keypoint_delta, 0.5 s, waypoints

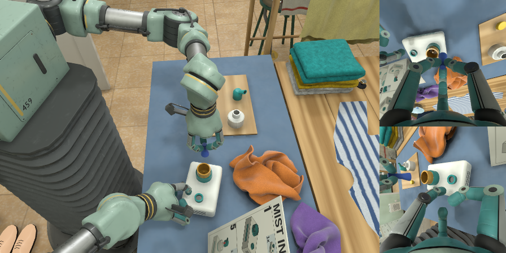R -49 729 333, 55 67 50, -49 74 -45, 9, tips 0 0 147, 16 9 108, -16 9 108. L 2 666 445, 0 100 0, -14 0 99, 9, tips 0 12 146, 10 -6 146, -12 -6 146. Base. Camera 1636, -5 79 61, 100 6 0

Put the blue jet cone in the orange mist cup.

R500500500502497501498503497i500500500m500500500 L495520466503500490501500507t500493497i490506495m509505495 B500500500
